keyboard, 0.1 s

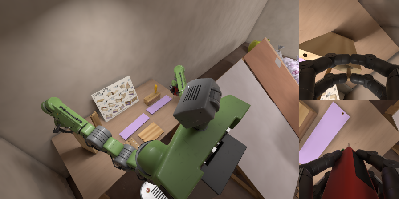R 274 931 971, 2 100 4, 100 -2 -7, 21, tips 19 -18 145, 18 19 146, -18 16 145, -18 -16 145. L -496 838 478, -1 100 -1, -100 -1 7, 0, tips 19 8 130, 18 -5 130, -18 -10 131, -18 9 131. Base. Camera 1158, 3 74 68, 100 -3 0

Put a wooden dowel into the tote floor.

R> x15 L> f2 w2
